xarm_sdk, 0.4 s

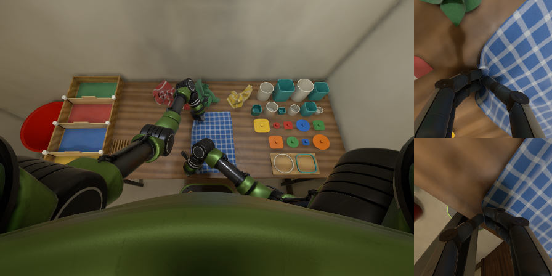R 243 66 38, 0 0 -100, 68 -73 0, 0, tips 0 -6 147, 12 10 148, -12 11 148. L 558 51 17, -1 0 -100, -68 -73 0, 0, tips 0 7 145, 12 -10 146, -12 -10 146. Base. Head 0 69. Camera 89 0 905, 36 0 -93, 0 -100 0
right.set_servo_cartesian([242.6, 65.6, 38.2, 179.9, -0.1, 43.1])
right.set_gripper_position(0)
right.move_thumb(0.0, -6.4, 147.1)
right.move_index(11.5, 9.9, 147.8)
right.move_middle(-11.5, 10.8, 147.6)
left.set_servo_cartesian([558.0, 51.3, 17.5, 179.7, 0.1, -42.9])
left.set_gripper_position(0)
left.move_thumb(0.0, 6.9, 145.5)
left.move_index(11.5, -10.0, 146.3)
left.move_middle(-11.5, -10.2, 146.3)
base.move(0.0, 0.0, 0.0)
head.move(0.0, 68.8)

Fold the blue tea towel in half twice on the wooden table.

right.set_servo_cartesian([242.7, 65.7, 38.2, 179.9, -0.1, 43.1])
right.move_thumb(0.0, 3.2, 143.1)
right.move_index(11.5, 2.5, 144.9)
right.move_middle(-11.5, 3.4, 144.8)
left.set_servo_cartesian([556.9, 51.3, 15.6, 179.8, 0.3, -42.9])
left.move_thumb(0.0, 4.3, 145.6)
left.move_index(11.5, -3.4, 146.7)
left.move_middle(-11.5, -3.7, 146.8)
head.move(0.0, 68.7)
